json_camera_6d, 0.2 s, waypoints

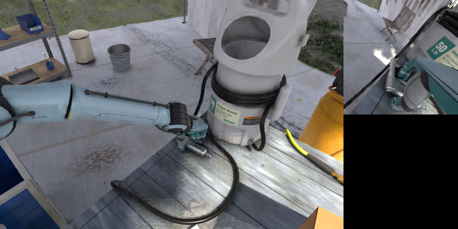R 64 103 895, 0 74 67, 58 -55 60, 62, tips 18 15 148, 28 95 149, 8 95 149, -12 48 74, -26 46 69. Camera 697, 0 -74 -67
{"arm": {"position": [0.064, 0.103, 0.895], "rotation": [-0.817, -0.384, 0.429, 0.576, -0.550, 0.605], "gripper": 0.062, "thumb": [0.018, 0.015, 0.148], "index": [0.028, 0.095, 0.149], "middle": [0.008, 0.095, 0.149], "ring": [-0.012, 0.048, 0.074], "little": [-0.026, 0.046, 0.069]}}

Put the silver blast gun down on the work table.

{"arm": {"position": [0.065, 0.101, 0.893], "rotation": [-0.817, -0.384, 0.429, 0.576, -0.550, 0.604], "gripper": 0.061, "thumb": [0.018, 0.016, 0.148], "index": [0.028, 0.096, 0.149], "middle": [0.008, 0.095, 0.149], "ring": [-0.012, 0.047, 0.076], "little": [-0.025, 0.046, 0.071]}}
